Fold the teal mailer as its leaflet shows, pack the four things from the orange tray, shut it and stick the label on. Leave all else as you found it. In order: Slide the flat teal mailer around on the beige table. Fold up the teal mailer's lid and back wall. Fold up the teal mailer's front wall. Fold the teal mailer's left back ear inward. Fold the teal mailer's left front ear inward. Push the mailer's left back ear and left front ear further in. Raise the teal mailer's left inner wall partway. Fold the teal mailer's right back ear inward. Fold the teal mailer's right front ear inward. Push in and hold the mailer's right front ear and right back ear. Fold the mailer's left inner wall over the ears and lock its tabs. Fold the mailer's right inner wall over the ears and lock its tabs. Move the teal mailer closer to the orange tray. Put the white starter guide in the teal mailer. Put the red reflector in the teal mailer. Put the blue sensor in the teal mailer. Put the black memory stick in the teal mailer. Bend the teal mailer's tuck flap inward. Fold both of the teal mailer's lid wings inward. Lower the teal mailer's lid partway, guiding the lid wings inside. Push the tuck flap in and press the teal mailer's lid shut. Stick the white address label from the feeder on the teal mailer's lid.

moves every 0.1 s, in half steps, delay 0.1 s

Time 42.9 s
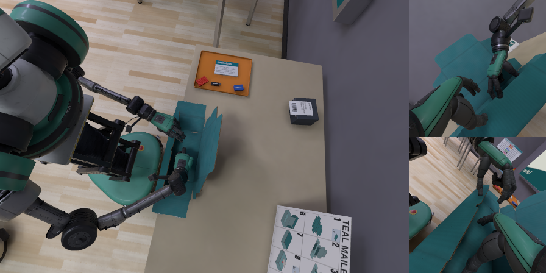C570 R489741300502600504511496599096t515483620i524604625m508606625r490540566l479539560e416681236 L480723329550583474427556539051t515481625i523415625m506415625r490460566l479461560e363692393

L422438497491524486500t500506500
L452448529493530496500t500509500
Rm502492502 L484470568497534509500t500508500
L512492595509534525500t500506500e620412693
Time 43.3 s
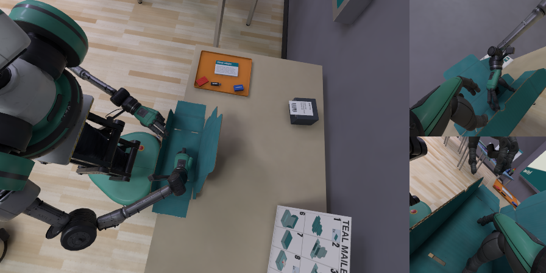C570 R489741299502600504511495599096t515484620i524604625m507607625r490540566l479539560e416681237 L467711332550578462438563547057t515488624i523415625m506415625r490460566l479461560e365682419

L525504604522530538500e632392660
Rt500501500 L527508598533520540500e613396611
Rm501493503 L526508589540508536500e586412572
L520508572536500526500e552444536
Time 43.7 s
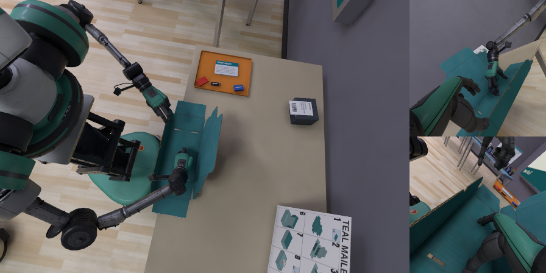C570 R489741300502600504510496599096t515483620i524604625m507606625r490540566l479539560e416681237 L471712353524592469435539566062t515492624i523415625m506415625r490460566l479461560e388662444

Rm501493503 L514506555529498516500e527468518
L508506532516498507500e510486507
hold
hold
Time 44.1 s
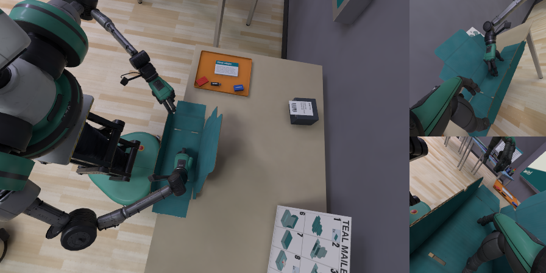C570 R489741299502600504510495599096t515484620i524604625m507606625r490540566l479539560e416681236 L473713363515598485431521570062t515492624i523415625m506415625r490460566l479461560e391657447

Rm501493502
L503500500501500501500
hold
hold
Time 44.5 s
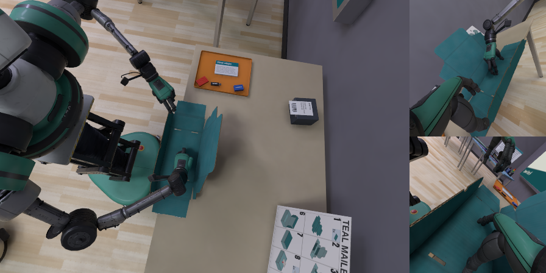C570 R489741300502600504510495599096t515484620i524604625m507606625r490540566l479539560e416681236 L473713363515598485431521570062t515492624i523415625m506415625r490460566l479461560e392657447

L531512508500504500500
L563522519500506500500
L597530532500508500500e586478505
L613534539500510500500e573514487
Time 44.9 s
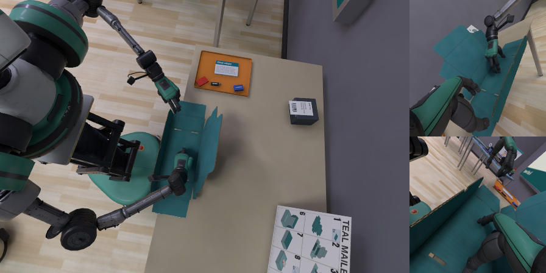C570 R489741300502600504510496599096t514484620i524604625m506606625r490540566l479539560e416681236 L483716366514598485434520572062t515492624i523415625m506415625r490460566l479461560e402654448

L622536543500512500500e563550469
L621536539499512499500e556574454
L620536537499512499500
L619538532500512497500
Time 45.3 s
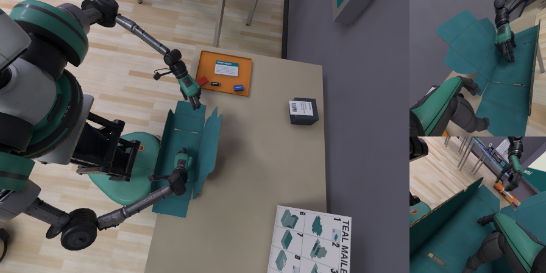C570 R489741300502600504510495599096t515484620i524604625m506606625r490540566l479539560e416681236 L506723374512598484440521577062t515492624i523415625m506415625r490460566l479461560e414666440

L613542501501508499500
L597546466501506499500
Rm501494503 L552536431
L504524421
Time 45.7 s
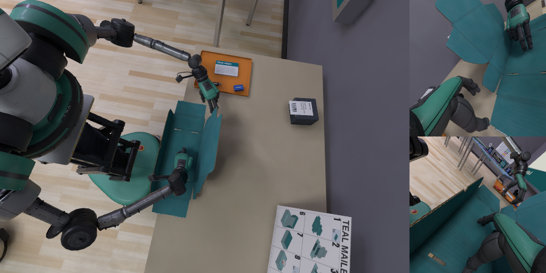C570 R489741300502600504510495599096t515484620i524604625m507606625r490540566l479539560e416681236 L524731370511598483444521580062t515492624i523415625m506415625r490460566l479461560e429677424

L449512449501496499500
L415506485500492500500
Rm500493503 L399502492500488500500
L400504468499486501500i501500500
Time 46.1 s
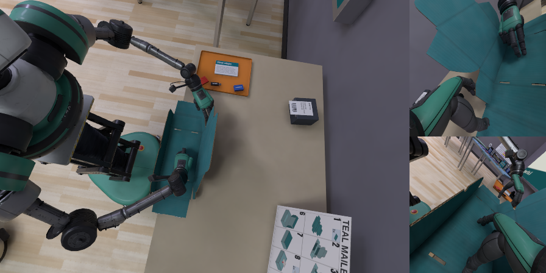C570 R489741299502600504510495599096t515484620i524604625m506606625r490540566l479539560e416681236 L510732363513598484440520578062t515492624i523415625m506415625r490460566l479461560e420676430

L418504435500486503500
Rm501494502 L442506413501486504500
Rt501500501 L478510401504484504500
L508516402506482506500
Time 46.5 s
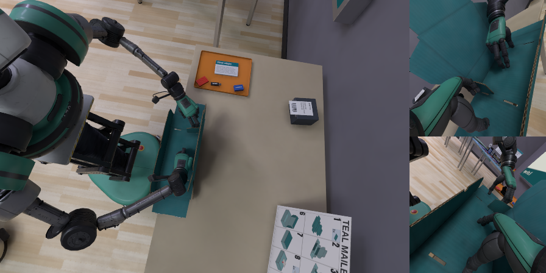C570 R489741299502600505510495599096t514484620i524604625m506606625r490540566l479539560e416681236 L498734346513598487431518570062t515492624i524415625m506415625r490460566l479461560e413682427

L530514420506482506500i501499500
L534512441506484506500
L525506468503490503500i499500500m501498500
Li499500500
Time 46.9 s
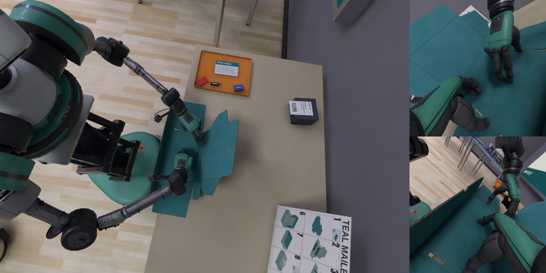C570 R489741299502600504510496599096t515483620i524604625m506606625r490540566l479539560e416681236 L503736336510599491424514564062t515492624i524414625m506416625r490460566l479461560e417691413

L506502500
Lm500498501
Rm501494502
hold
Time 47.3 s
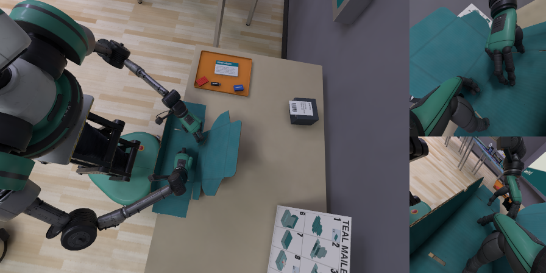C570 R489741299502600504510496599096t515483620i524604625m506606625r490540566l479539560e416681236 L503736336511599491424514563063t515492624i523414625m507414626r490460566l479461560e417691412

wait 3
Lm500499499
hold
Lm500500499
hold
hold
L495472509500504500500m499499500
L486442517499506499500m499499501
L475418526497510497500
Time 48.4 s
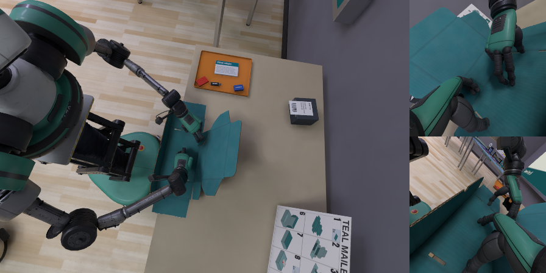C570 R489741299502600504510496599096t515483620i524604625m506606625r490540566l479539560e416681237 L502731337511599490425515565063t515492624i523414625m506414625r490460566l479461560e417689416

L462416530497516497500
L436428538491526495500m500501500
L409450543486534492500e443420603
L389474552483540492500e433388613
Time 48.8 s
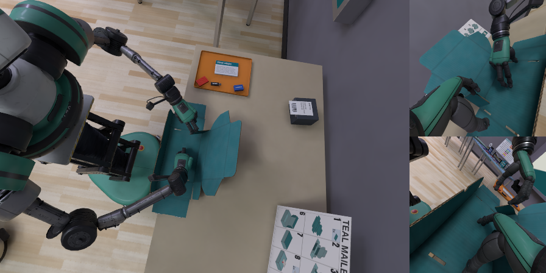C570 R489741299502600504510496599096t515483620i524604625m507606625r490540566l479539560e416681236 L490716344514597483437522575063t515492624i523414625m506414626r490460566l479461560e410678432

Rt500501500 L389494555483540492500
L409526546486534492500
L440554534489524495500
Rm501495502 L486570523494512497500
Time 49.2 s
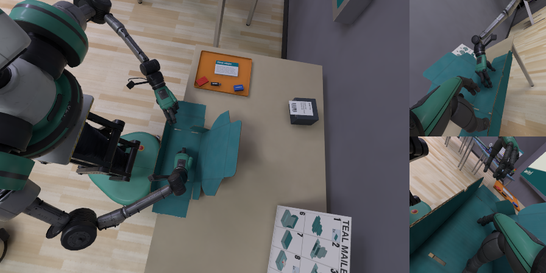C570 R489741300502600504510496599096t514483620i524604625m506606625r490540566l479539560e416681237 L472718352516594471457533584063t515492624i523414625m506414626r490460566l479461560e404654448

L527568515
L565544499
L586518483501502501500
L588502454
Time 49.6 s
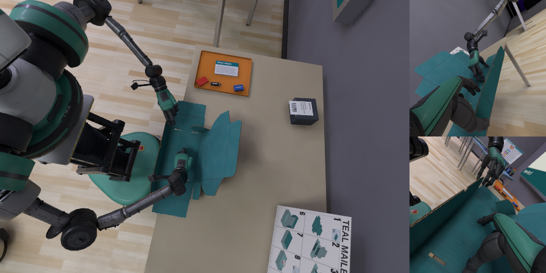C570 R489741299502600504510496599096t514483620i524604625m506607625r490540566l479539560e416681236 L479729354515594469460535585063t515492624i523414625m506414626r490460566l479461560e406668441

Rm501494503 L572500431500498500500
L539502416500484500500
L508500411500468500500t499498500e489566439
L479496421500456497500t499497500e429586424
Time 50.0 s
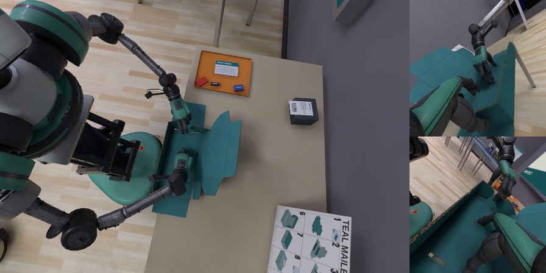C570 R489741299502600504510496599096t515483620i524604625m507606625r490540566l479539560e416681236 L490729340516594470455533583064t515494624i523414625m506414626r490460566l479461560e412680429

L459496441500450497500t500497500e382592403
L454498467499454499500e372568408
L457498484499462499500t502498500e388540423
L472500495501476499500e427518452
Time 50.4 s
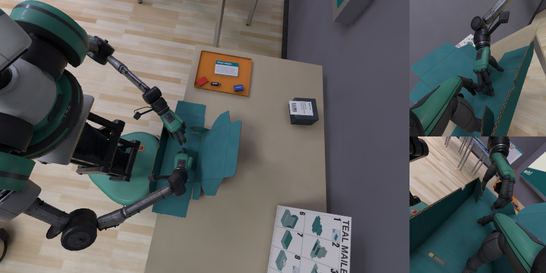C570 R489741299502600504510496599096t514484620i524604625m506607625r490540566l479539560e416681236 L483729329524594476432535565062t513491624i523414625m506414626r490460566l479461560e391694412

Lt502499500
Lt502500500
Rt501500500 Lt502501500
hold
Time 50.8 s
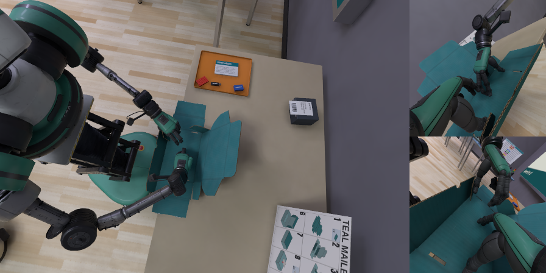C570 R489741299502600504510495599096t515484620i524604625m506607625r490540566l479539560e416681236 L480729329527594478428534560060t515490624i523414625m506414626r490460566l479461560e387695409

Lt501502500
hold
Lt501502500
Lt500502500
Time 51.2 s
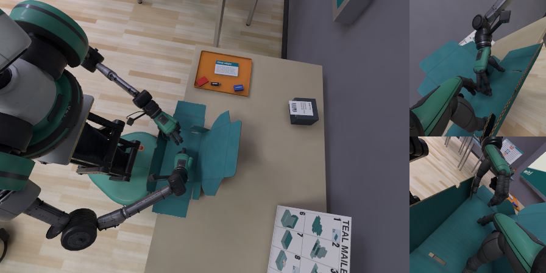C570 R489741299502600504510495599096t515484620i524604625m506607625r490540566l479539560e416681236 L480729329527594478428534560061t516491624i523414625m506414626r490460566l479461560e386695410

L503500500t500502500
Rm501494502 L511478503500506500500t500502500
L521450507499512501500
L531428514494512506500t500502500
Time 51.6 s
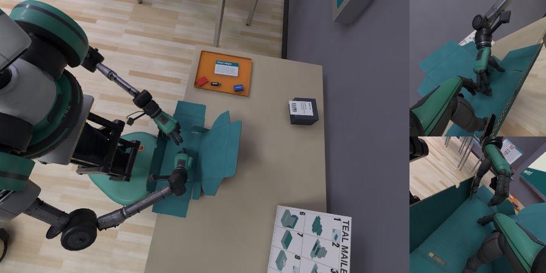C570 R489741299502600504510495599096t515484620i524604625m506607625r490540566l479539560e416681236 L481726329526594478430535562062t516492624i523414625m506414626r490460566l479461560e391694413

L536426521488506513500t499501500
L533442526478492523500t499500500
L526468533470478532500
L521486539463470536500t500499500
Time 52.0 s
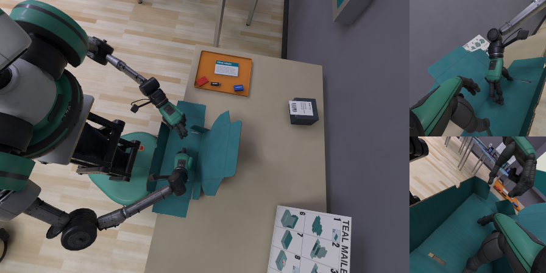C570 R489741299502600504510495599096t515483620i524604625m507606625r490540566l479539560e416681236 L487713333516593467426533558063t515493624i523414625m506414626r490460566l479461560e398691417

L519492541461468538500
L519494541461468538500
L519496538461470538500e477508483
L520502531455476535500e481508482
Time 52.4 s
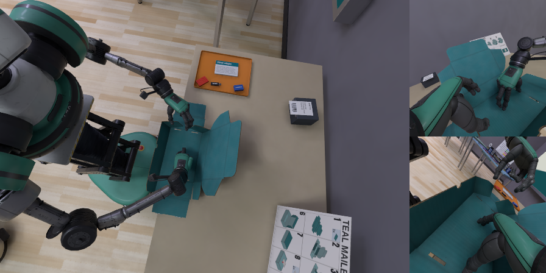C570 R489741299502600504510496599096t515483620i524604625m506606625r490540566l479539560e416681236 L490710341503583445408524532063t515492624i523414625m506414626r490460566l479461560e393692416

L520508519450486529500e490508485
L520518508448496522500e498508484
L517522500447502515500e505514474
L517520497454504511500e506516467
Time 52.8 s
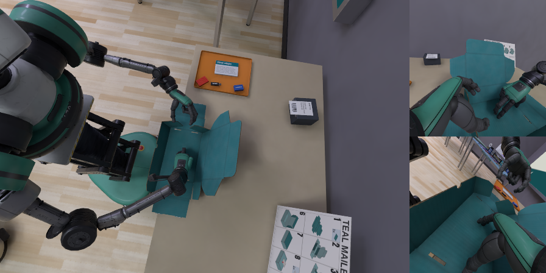C570 R489741299502600504510496599096t515483620i524604625m506606625r490540566l479539560e416681237 L493712343493556417403514517063t515492624i523414625m506414626r490460566l479461560e392694412

Rm500494502 L513516496463504506500
L508508494479504502500
hold
L503500500499500501500
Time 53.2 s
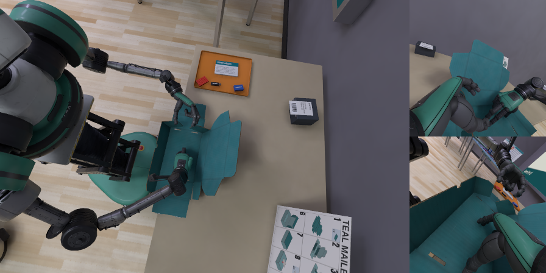C570 R489741299502600504510496599096t515483620i524604625m506607625r490540566l479539560e416681237 L494713342490540409403515517063t515492624i523414625m506414626r490460566l479461560e394696407

Rm501494503
hold
L507502498500500506500
L518502498499500518500
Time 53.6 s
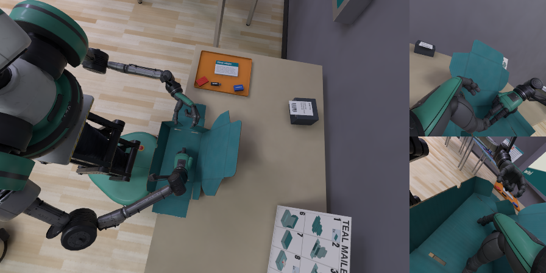C570 R489741299502600504510496599096t515483620i524604625m506607625r490540566l479539560e416681236 L494713342490540409402514517063t515492624i523414625m506414626r490460566l479461560e394696407

L531500497501500531500
L538500495499500541500
L538504495499500538500
L527518498498500528500
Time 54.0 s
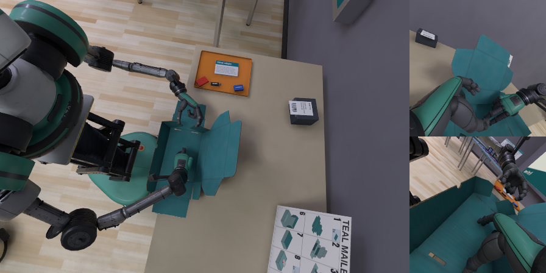C570 R489741299502600504510495599096t515483620i524604625m506607625r490540566l479539560e416681236 L499713341482536409402493517063t515492624i523414625m506414626r490460566l479461560e404695410

L510528498499500516500
L487532502
L470528505
L461522509501500501500
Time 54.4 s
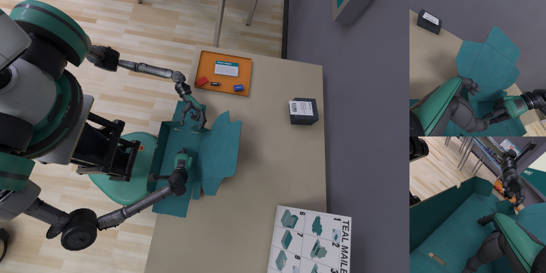C570 R489741299502600504510495599096t515483620i524604625m506607625r490540566l479539560e416681236 L499718341478533408403483517063t515492624i523414625m506414626r490460566l479461560e403695409

L462520508
L469520506m500499500
L480516503
L490510502
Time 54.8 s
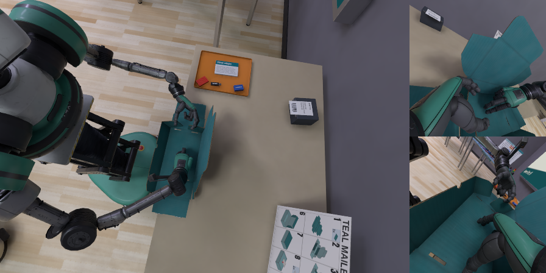C570 R489741299502600504510495599096t515483620i524604625m506607625r490540566l479539560e416681236 L492721342478534408403483517062t515492624i523414625m507416625r490460566l479461560e397695411

Lm499498500
hold
L500500500499500496500
Rm501493502 L492492503497500480500m498498500
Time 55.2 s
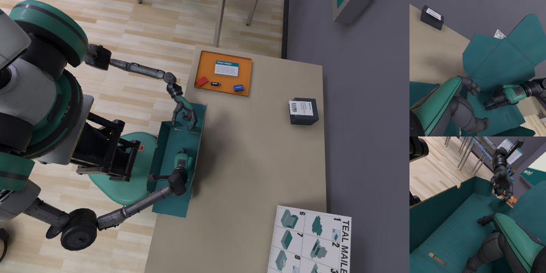C570 R489741299502600504510495599096t515483620i524604625m506607625r490540566l479539560e416681236 L491721343478534409403483517062t515492624i523414625m507415625r490460566l479461560e396695411

L482482507492500462500
L473472508489500448500m499500500
L476478508489498445500m501501500
Rt500501501 L489498503491500449500
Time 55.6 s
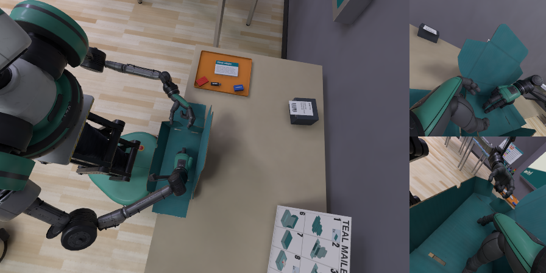C570 R489741300502600504510496599096t515483620i524604625m506606625r490540566l479539560e416681237 L487718344488534407402511517063t515492624i523414625m505414625r490460566l479461560e386696405

L511520500494500463500
L534524494497500480500
L547522492
L544522492
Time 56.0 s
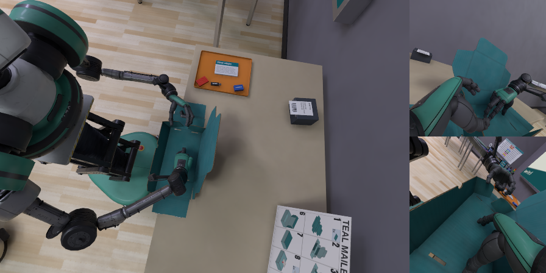C570 R489741300502600504510496599096t514483620i524604625m506606625r490540566l479539560e416681237 L490720343495533406407533516062t517491624i523414625m506414625r490460566l479461560e390699398

Rm501494503 L532520495t497501500
L517514497500500500500
L506496500501500501500t496503500
L497466503502500507500t496503500
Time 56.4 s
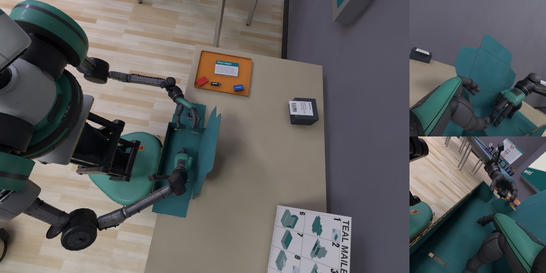C570 R489741299502600504510496599096t514483620i524604625m506607625r490540566l479539560e416681236 L495723342495532406407533516060t517490625i523414625m506414625r490460566l479461560e395700397

L493450510507504504500t497503500
L485458524520512488500t500501500
L478476537529518470500t501499500
L477486544533522460500
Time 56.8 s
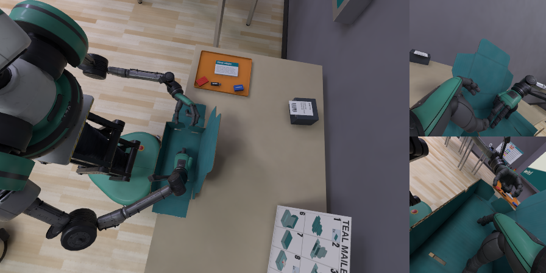C570 R489741299502600504510496599096t514483620i524604625m506607625r490540566l479539560e416681236 L492715346492541409409534524063t514493625i523414625m506414625r490460566l479461560e393697405

L475490543533524457500t501499500
Rm501493502 L474492544532524458500
L473494543532524458500
L474492544532524458500
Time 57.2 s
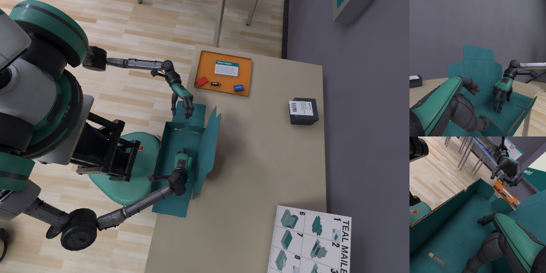C570 R489741299502600504510496599096t514483620i524604625m506606625r490540566l479539560e416681236 L486714357495566425430551550063t515492625i523414625m506414625r490460566l479461560e391694412

Rt501501500 L474492544532524458500
L473492543532524458500
L472494540532522458500
L475496537529520464500
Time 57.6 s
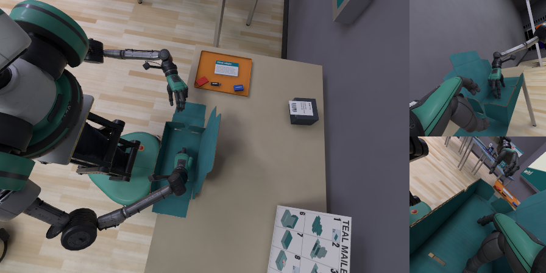C570 R489741300502600504510496599096t515483620i524604625m506606625r490540566l479539560e416681237 L481713365504579439453555569063t515492625i523414625m506414625r490460566l479461560e388690418

L481496531523518470500
Rm501493503 L486498523518514478500
L492500514511508486500
L497500506506504494500
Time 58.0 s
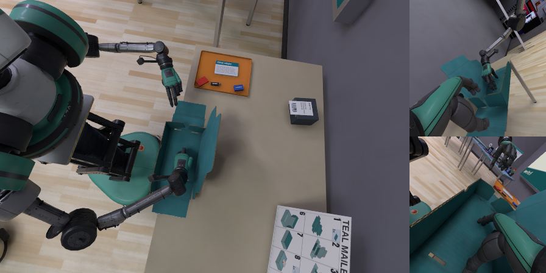C570 R489741299502600504510495599096t515483620i524604625m506606625r490540566l479539560e416681236 L478712371515586452471551581063t515492625i523414625m506414625r490460566l479461560e384688421

hold
hold
hold
L499516516489510500500
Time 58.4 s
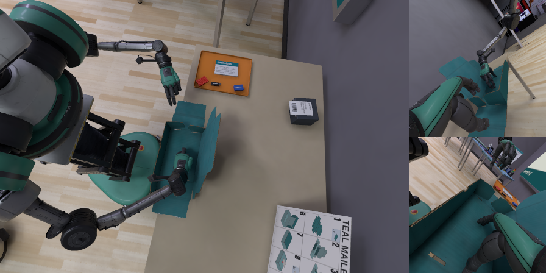C570 R489741299502600504510495599096t515483620i524604625m506607625r490540566l479539560e416681236 L477712372516587453473550582063t515492625i523414625m506414625r490460566l479461560e384687421

L495532534477522498500
L493546551465532494500
L491554555459536494500
L492564548463532495500
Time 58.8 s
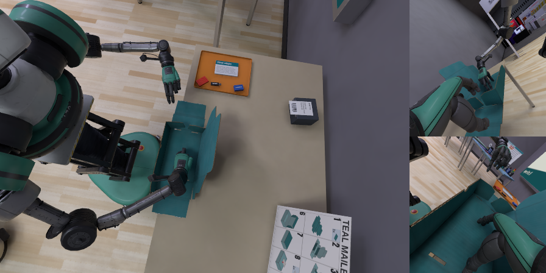C570 R489741299502600504510495599096t515483620i524604625m506607625r490540566l479539560e416681236 L475718378509577436488564575063t515492625i523414625m506414625r490460566l479461560e392690420

L495572531473526496500
L497578509486514497500
L501578490494506500500
Rm500493502 L510570484
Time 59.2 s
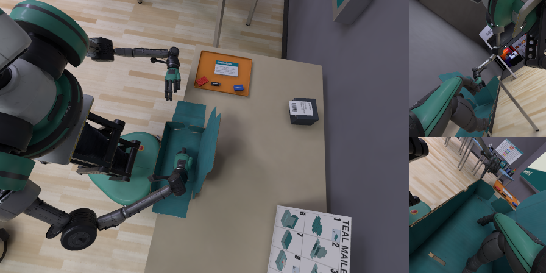C570 R489741299502600505510495599096t515483620i524604625m507606625r490540566l479539560e416681236 L473734382501564423500577564063t515492625i523414625m506414625r490460566l479461560e403692416

Rt500501501 L522554485
L537532488
L548512491
L551494493
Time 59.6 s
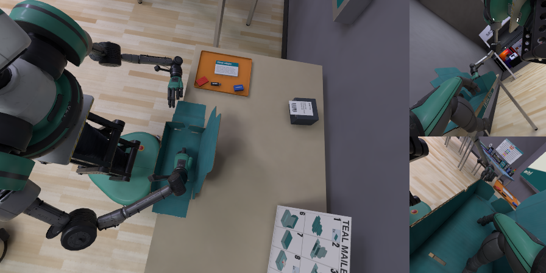C570 R489741300502600504510496599096t515483620i524604625m506606625r490540566l479539560e416681236 L478741380501564423500577564063t515492625i523414625m506414625r490460566l479461560e413692412

L545480493503500500500
L528452491506500500500
L511424486511500500500e458498526
L499408472520500500500
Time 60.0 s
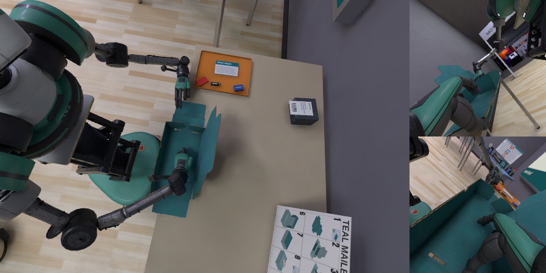C570 R489741300502600504510496599096t515483620i524604625m506606625r490540566l479539560e416681236 L485735378500566425500575566063t515492625i523414625m506414625r490460566l479461560e414691413

L493406455525500500500
L492414439530500501500
L490422429533500501500
L489430420533500501500t501498500
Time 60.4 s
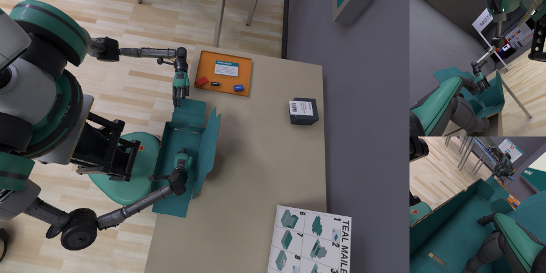C570 R489741300502600504510496599096t514483620i524604625m506606625r490540566l479539560e416681237 L484717369500579439500561579064t514494624i523414625m506414625r490460566l479461560e405689419

Rm501494503 L487440413530500501500
L487452407523500500500t501497500
L487464407516500498500
L487480410508498500500t502497500
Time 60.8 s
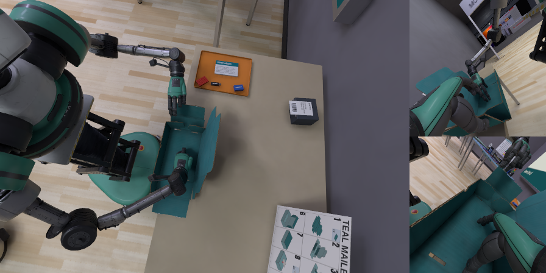C570 R489741299502600504510496599096t515483620i524604625m506607625r490540566l479539560e416681236 L481706353500590456500544590063t514493624i523414625m506414625r490460566l479461560e408688420

L490494418
L492508431
Rm501493502 L492514445497500500500
L497512469
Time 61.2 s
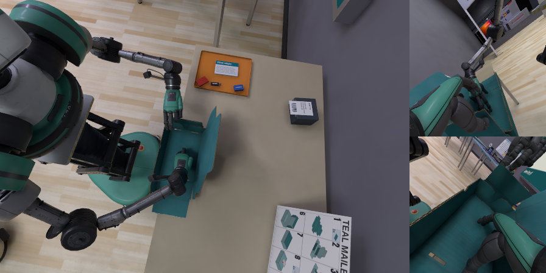C570 R489741299502600504510496599096t515483620i524604625m506607625r490540566l479539560e416681236 L478706336500591459500541591062t515491624i523414625m506414625r490460566l479461560e410691416

hold
hold
hold
hold
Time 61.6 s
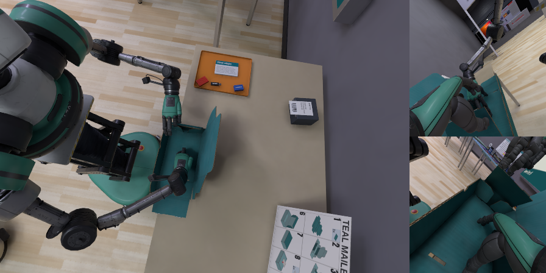C570 R489741299502600504510496599096t514483620i524604625m506606625r490540566l479539560e416681236 L478706335501591458500542591062t515491624i523414625m506414625r490460566l479461560e410691415

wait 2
L501502499t501500500
hold
L503502503
Rm501493503 L509496528
L514488558
L517480580
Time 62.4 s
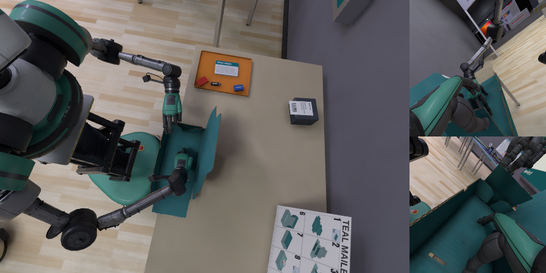C570 R489741299502600504510496599096t515483620i524604625m506607625r490540566l479539560e416681236 L479705340501591458500542591062t516492624i523414625m506414625r490460566l479461560e409690417

L517476586
L517470580t500500501
L518468565504502501500
L533476523518508501500
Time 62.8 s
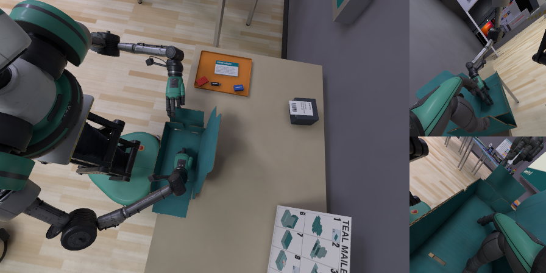C570 R489741299502600504510496599096t515483620i524604625m506607625r490540566l479539560e416681236 L482699356501591458500542591063t516492625i523414625m506414625r490460566l479461560e409686423

L549490478534514499500t499500500
L561504442545518496500
L565512429549520495500
Rm501493502 L557510435544516495500
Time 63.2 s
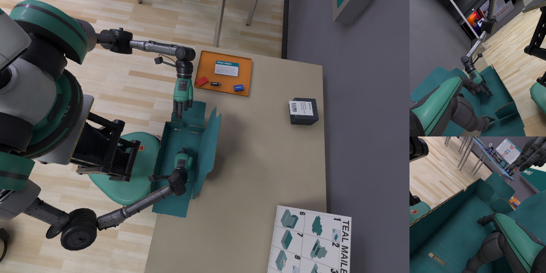C570 R489741299502600504510495599096t515483620i524604625m507607625r490540566l479539560e416681236 L494700347499599488513512598063t515492625i523414625m506414625r490460566l479461560e431680419

L541508451534512497500
L521504473520506497500
L510502490
hold
